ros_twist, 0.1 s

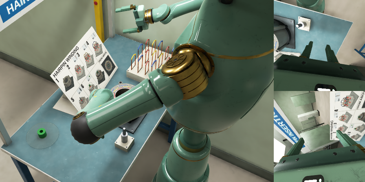R 520 -258 424, 88 38 -28, -26 -9 -96, 110. L 327 207 221, -1 0 -100, 0 100 0, 44. Base. Camera -148 823 1334, 31 -59 -74, -87 -49 2

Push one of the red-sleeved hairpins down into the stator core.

right_twist: {linear: {x: -0.078, y: 0.129, z: -0.061}, angular: {x: -1.48, y: -0.72, z: 1.43}}
right_gripper: {position: 0.110}
left_twist: {linear: {x: 0.000, y: 0.000, z: 0.000}, angular: {x: 0.00, y: 0.00, z: 0.00}}
left_gripper: {position: 0.044}
cmd_vel: {linear: {x: 0.000, y: 0.000}, angular: {z: 0.00}}
